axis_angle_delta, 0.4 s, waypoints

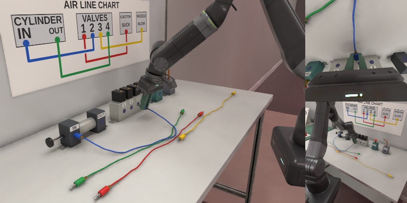R 654 -98 56, 31 -14 -94, 41 91 0, 14. Camera 423 852 419, 19 -92 -33, -98 -20 0

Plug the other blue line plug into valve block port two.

position: 1.2 0.4 -0.9; rotation: 0.03 -0.11 0.99 2.9; gripper: 0.0
